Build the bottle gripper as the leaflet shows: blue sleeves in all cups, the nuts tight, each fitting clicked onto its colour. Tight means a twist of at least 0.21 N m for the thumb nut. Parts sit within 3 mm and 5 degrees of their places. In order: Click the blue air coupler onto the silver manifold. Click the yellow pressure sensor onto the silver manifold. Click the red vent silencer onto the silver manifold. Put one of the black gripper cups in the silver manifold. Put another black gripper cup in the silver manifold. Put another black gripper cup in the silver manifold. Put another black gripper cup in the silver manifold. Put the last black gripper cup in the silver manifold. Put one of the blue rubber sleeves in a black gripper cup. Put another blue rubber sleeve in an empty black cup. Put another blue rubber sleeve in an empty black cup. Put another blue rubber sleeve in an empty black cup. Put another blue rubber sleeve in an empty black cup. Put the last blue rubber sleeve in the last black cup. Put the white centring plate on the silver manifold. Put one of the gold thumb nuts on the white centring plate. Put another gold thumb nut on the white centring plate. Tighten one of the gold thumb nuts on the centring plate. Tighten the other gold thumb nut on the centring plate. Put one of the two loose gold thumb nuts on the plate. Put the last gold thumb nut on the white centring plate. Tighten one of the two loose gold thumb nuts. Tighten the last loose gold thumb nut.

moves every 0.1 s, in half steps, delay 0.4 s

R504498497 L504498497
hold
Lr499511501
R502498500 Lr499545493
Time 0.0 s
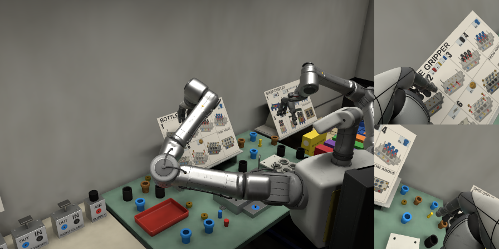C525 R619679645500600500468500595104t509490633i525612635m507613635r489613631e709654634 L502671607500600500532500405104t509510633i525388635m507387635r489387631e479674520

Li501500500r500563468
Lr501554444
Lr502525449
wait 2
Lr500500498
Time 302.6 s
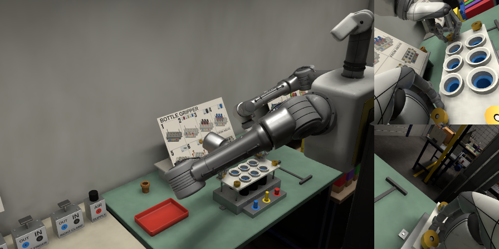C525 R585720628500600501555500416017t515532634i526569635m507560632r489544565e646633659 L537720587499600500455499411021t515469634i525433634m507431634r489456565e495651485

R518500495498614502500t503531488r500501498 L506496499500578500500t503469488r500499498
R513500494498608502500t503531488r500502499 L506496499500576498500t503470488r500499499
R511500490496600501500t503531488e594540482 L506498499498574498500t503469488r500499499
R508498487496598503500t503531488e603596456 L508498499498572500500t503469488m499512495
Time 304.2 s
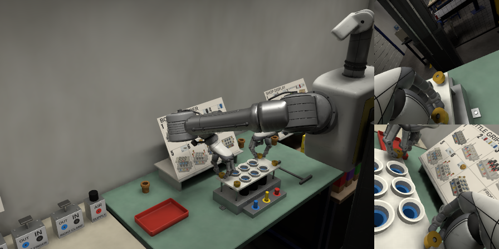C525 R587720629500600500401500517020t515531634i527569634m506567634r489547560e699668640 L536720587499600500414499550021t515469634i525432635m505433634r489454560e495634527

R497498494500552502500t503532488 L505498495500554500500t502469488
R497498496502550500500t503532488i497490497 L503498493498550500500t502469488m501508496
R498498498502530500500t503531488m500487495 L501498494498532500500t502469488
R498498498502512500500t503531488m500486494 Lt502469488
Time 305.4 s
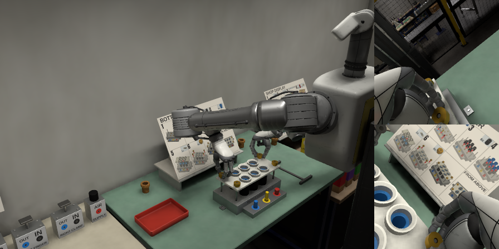C525 R586720629500600499419501558021t515531634i527567634m507569634r489547560e694683627 L537720587500600500445500583020t515469634i526432635m506434634r489454560e499634536

Rt503531488i497493497 Lt501469488m501504498
Rt503530488 Lt501470488
Rt503530488i498491497 Lt501470488i498518494
R500498502t503530488 L495498493500508500500t501470489
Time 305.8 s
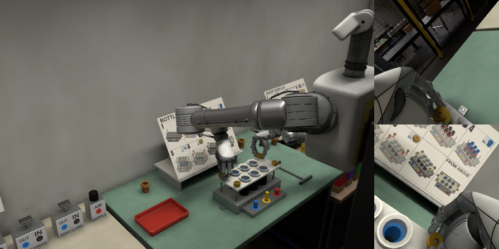C525 R586720628499600499440500580020t515532634i527567634m507570634r489547560e687690619 L537720587500600500472500596019t515469634i525430635m505436633r489454560e502634542

Rt503530488 L495498493500526500500t500470489e506492515
Rt503530488 L493498493500542502500t500470489m501503499
Rt503530488 L493498493498552502500t500470489
Rt503530488 L491498493498550502500t500471488
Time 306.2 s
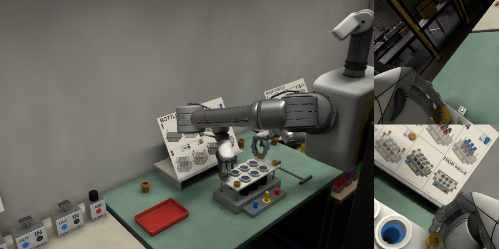C525 R586720629500600500441500580021t515532634i526567634m507570634r489547560e687690619 L537720587501600500474500597019t515468634i525430635m506436633r489454560e502634542

Rt503529489m499483492 L487498496500532502500t500471489i499520493m500500499
Rt503529489 Lt499472489m500499500
Rt503529489 Lt499472489
Rt503529488 L487498496t499472489
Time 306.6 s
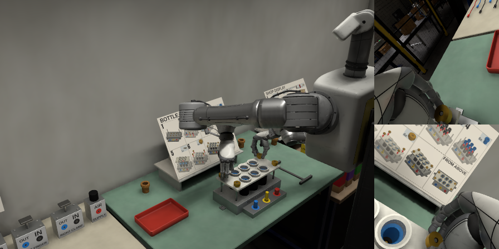C525 R586720629499600500441500580020t516532634i527568634m507570634r489547560e687690619 L538720587501600500507500600017t516467634i524429635m506439633r489454560e504632546

Rt502520494i498494499m500489496 L489498496t499481494i498513496
R500498502500504500500t500505499i500499500m500497499 L497498496t500496499i499503499
Rt500499500i500501500m500501500 L502498498500504502500t500501500i500499500
R500498502502504498500 L502498498500506500500m500499500
R500498500502504500500i500501500m500501500 Lt500501500i500500499m500498500
R500498498500504500500t500501500i500502500m500502500 L500498498500504500500t500501500i500499500
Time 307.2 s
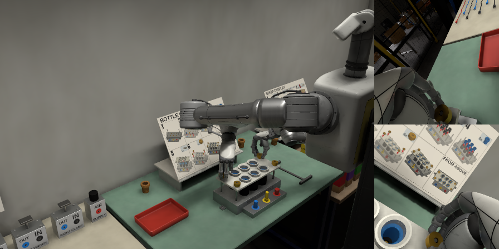C525 R586720629499600500441500581021t515532634i527568635m506570634r489547560e687690619 L538720587500600500511500599017t516467634i526429636m506439633r489454560e505632546

R502492498t500499499i500504500m500504500 L500492498t499503500i500497500m500495500
R502476500t499493499i500508500m500508500r500498504 L500476498500498500500t499507500i500493500m500487501r500502504
R507462507t499492499i499508501m500508501r500497507 L495464493500490500500t499508500i500493500m500485502r500503507
R522460527500498500500t499494500m500505501r500497507e517478530 L485464480500476500500i500496500m501489502r500503507
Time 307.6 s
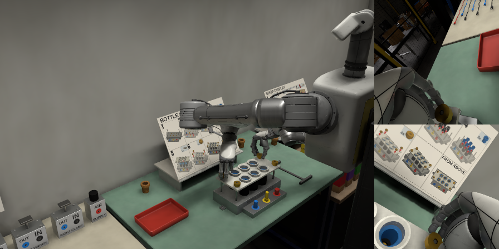C525 R586720629500600500443500582025t515529634i527569634m506571634r489547560e686691618 L538720587500600500514500599021t515469634i526427635m506437633r489454560e505632547

R538464549500496500500t500499501r500499506e540466539 L473470468500466500500i499500500r500501506
R548472566500494500500i500501500r500499504e558458538 L463478457500462500500r500500504
R555478573500494500500t500501500i500501500r500500503e568452534 L456482450498462500500i500501500r500499503
R558482574500494500500e571450530 L454484448498462498500r500500502
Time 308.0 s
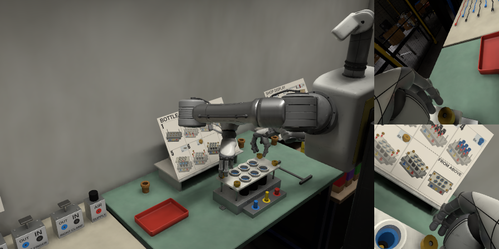C525 R587715631500600500444500583040t514522634i526577635m506579635r489544565e687689622 L537715586500600500509500600038t514476634i526420635m506424634r489456565e502628544

R558484576502494500500e568448524 L454486448500462500500r500500501
R556488575502496500500e564448521 L452488449500464500500
R552492567500496500500 L454490446500464500500
R542498554500494502500 L454492446500462500500e478478431
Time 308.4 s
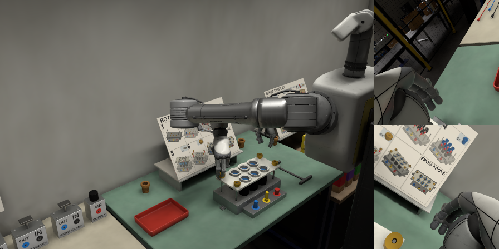C525 R598709645500600499440501580041t514522634i526579635m506580635r489543571e702679629 L529710577500600500481500598040t514478634i525420635m507421635r489456570e494624530

R530502538 L454492448500462498500
R515502520502498500500 L457494454500462498500
L464498459498462500500
L471502468498464500500
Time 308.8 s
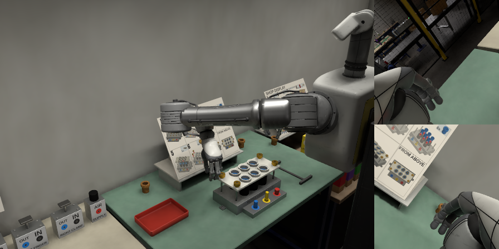C525 R609708661500600499437501578041t514522634i526579635m506580635r489544571e714668632 L519708566500600501455499589040t514478634i526420635m507421635r489457571e488620514

L478506475500468500500
L490504487500482500500
hold
L502498500500500500500
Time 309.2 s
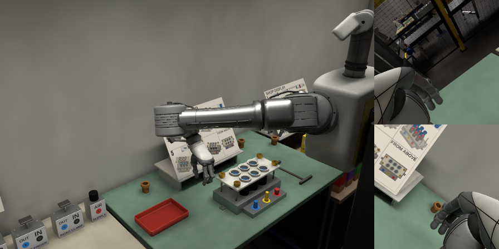C525 R612708665500600500435500576041t514522634i526579635m506580635r489544571e716667632 L510707557500600500431500573040t514478634i526420635m507421635r489457571e485618502

hold
L502498498
hold
R499498496
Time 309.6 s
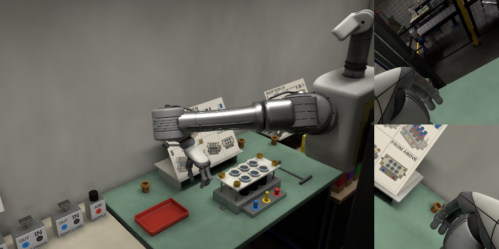C525 R612708665500600500436500576041t514522634i526579635m506580635r489544571e716667632 L508708555500600500424500564040t514478634i526420635m507421635r489457571e485618499

hold
hold
hold
hold
hold
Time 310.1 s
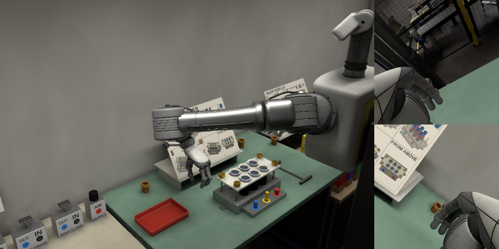C525 R612708664500600500436500576041t514522634i526579635m506580635r489544571e716667632 L508708555500600500423500564040t514478634i526420635m507421635r489457571e485618499

hold
hold
hold
hold
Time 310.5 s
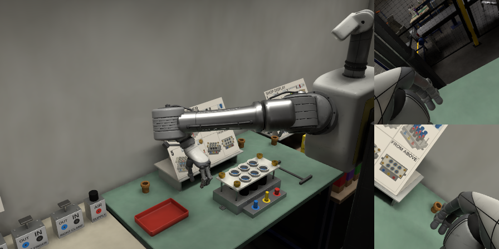C525 R612708665500600500436500576041t514522634i526579635m506580635r489544571e716667632 L508708555500600500424500564040t514478634i526420635m507421635r489457571e485618499

hold
hold
hold
hold
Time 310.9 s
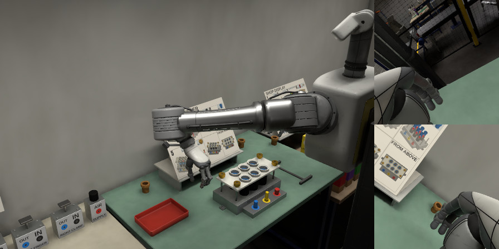C525 R612708664500600500436500576041t514522634i526579635m506580635r489544571e716667632 L508708555500600500424500564040t514478634i526420635m507421635r489457571e485618499

done
